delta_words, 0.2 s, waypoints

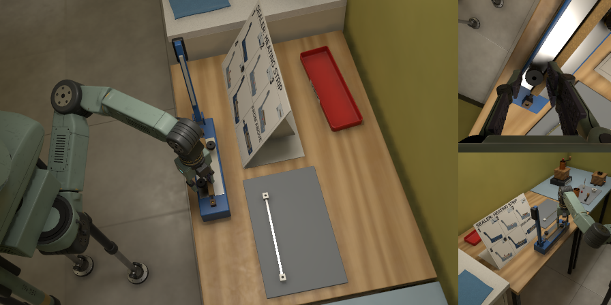R -229 1260 637, 0 100 0, 74 0 67, 38. Base. Camera 1351, -10 86 50, 99 12 0

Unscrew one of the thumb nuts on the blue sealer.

R right 0 cw 7 B500500500
